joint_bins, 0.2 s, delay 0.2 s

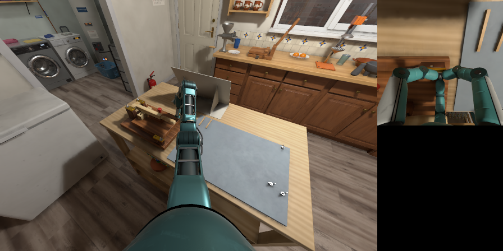R joints -2 62 57 18 -82 155, 704 59 73, 0 0 -100, -86 -51 0, 11, tips 0 -14 136, 12 7 136, -12 7 136. Torso joints 567. Base. Head 2 46. Camera 110 3 603, 69 2 -72, 3 -100 0

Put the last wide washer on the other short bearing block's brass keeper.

128 128 128 128 128 128 0 128 128 128 128 128 128 128 128 128 128 128 128 128 128 128
